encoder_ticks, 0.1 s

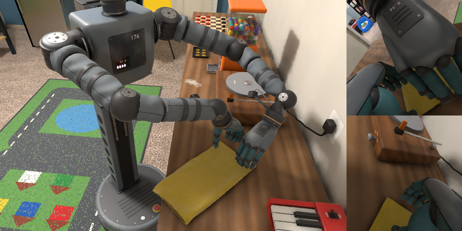R joints 80 -7 -103 64 102 -44 -29, 402 196 58, -1 -7 -100, -6 100 -7, 52, tips 15 13 125, 21 80 126, 4 80 125, -13 81 121, -28 82 109. L joints 68 44 -79 59 121 -69 -85, 501 206 58, 0 -8 -100, -5 100 -8, 52, tips 15 -13 124, 21 -80 125, 4 -81 126, -12 -81 122, -28 -83 109. Torso joints 741. Camera 773 -328 697, -60 48 -65, 62 78 1
2958,1967,876,2778,3206,1543,1724,52,15,13,125,21,80,126,4,80,125,-13,81,121,-28,82,109,2822,2554,1149,2723,3421,1261,1079,52,15,-13,124,21,-80,125,4,-81,126,-12,-81,122,-28,-83,109,741

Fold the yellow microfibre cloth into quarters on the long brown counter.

2941,1960,885,2763,3187,1543,1720,52,15,13,125,21,80,126,4,80,125,-13,81,121,-28,83,109,2815,2548,1149,2711,3423,1262,1068,52,15,-13,124,21,-81,125,4,-81,125,-12,-81,122,-28,-82,109,741
